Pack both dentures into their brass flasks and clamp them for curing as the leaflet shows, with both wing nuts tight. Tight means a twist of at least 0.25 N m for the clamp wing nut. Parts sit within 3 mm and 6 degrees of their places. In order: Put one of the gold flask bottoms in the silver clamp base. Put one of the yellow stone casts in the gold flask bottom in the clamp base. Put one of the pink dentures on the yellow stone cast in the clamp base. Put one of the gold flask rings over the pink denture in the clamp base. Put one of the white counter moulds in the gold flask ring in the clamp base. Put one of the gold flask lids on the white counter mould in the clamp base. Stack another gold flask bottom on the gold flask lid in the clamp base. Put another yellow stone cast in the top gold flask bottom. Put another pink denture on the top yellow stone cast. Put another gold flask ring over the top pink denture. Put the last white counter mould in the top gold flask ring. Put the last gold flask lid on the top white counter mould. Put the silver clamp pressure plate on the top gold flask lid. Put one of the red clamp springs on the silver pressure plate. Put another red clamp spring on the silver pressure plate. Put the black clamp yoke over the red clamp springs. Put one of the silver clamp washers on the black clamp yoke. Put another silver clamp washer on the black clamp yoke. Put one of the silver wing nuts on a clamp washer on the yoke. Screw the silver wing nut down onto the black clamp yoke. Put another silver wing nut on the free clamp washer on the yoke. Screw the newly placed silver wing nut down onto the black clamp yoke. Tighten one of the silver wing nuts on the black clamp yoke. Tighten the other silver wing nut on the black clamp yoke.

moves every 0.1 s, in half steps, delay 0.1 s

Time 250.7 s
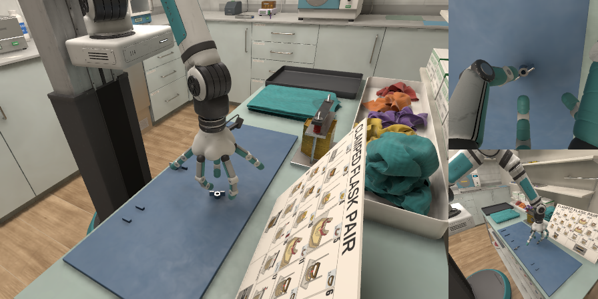C533 R492604378500600500496500400060t500476647i612464630m538553647r486520646l387464629e454460426

Rm493491500
Ri501500500m493491500
R498498500m493490500
Rm493490500
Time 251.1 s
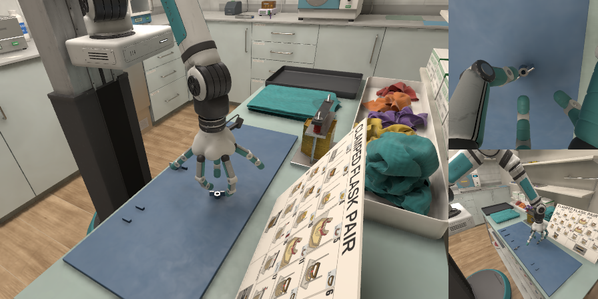C533 R493604378500600500496500400051t500476646i613463629m531542647r486520646l387464629e454460426

Rm493490499
Rm493490499
Rm493490500
Rm493491500
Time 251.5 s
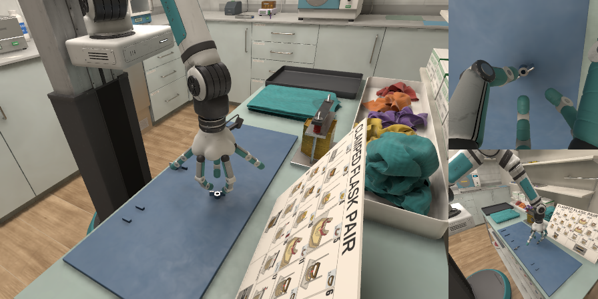C533 R492604378500600500496500400042t500476646i613463629m523531646r486520646l387464629e454460426

Rm494491500
Rt500504498i499500501m499499499r502497499l501500501
R498510500t500500501i499500500m500499500r500500501l501500500
R500524500t500499500m498498500
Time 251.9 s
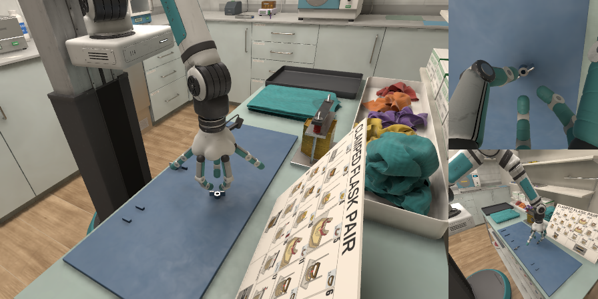C533 R492604378500600500496500400033t500477646i613463629m516522646r486519646l387464629e454460426

R500538502500498500500t500501500m498497500r500499500
R498544502t500499500i502499498m498497500r499500500
R498536500i502499498l498499498
R498522500t500500501i504499496r501499500l496498496
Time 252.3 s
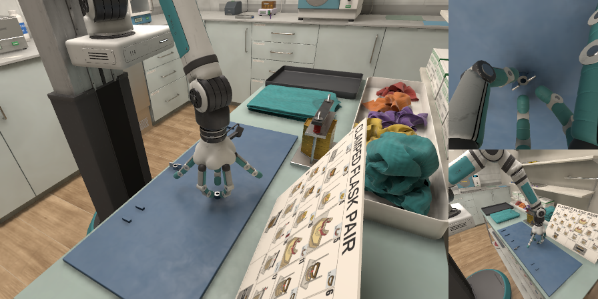C533 R493611378500600500497500400031t500478646i609465633m515520646r486519646l391465633e456465424

R498510502t500504500m498497500r503496500
R498504502t500508500m496495500r505494500
Rt500505500m494492500r503496500
Rt500505500m497496500r503496500
